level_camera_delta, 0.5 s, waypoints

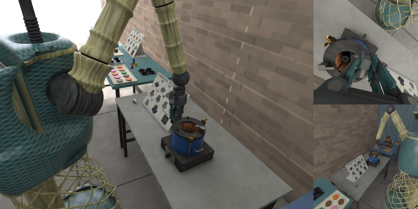R 125 615 849, -1 100 1, -68 -2 74, 22. Base. Camera 892, 2 54 84, 100 -3 0

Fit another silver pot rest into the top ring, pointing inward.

R512516465499529499488 B500500500
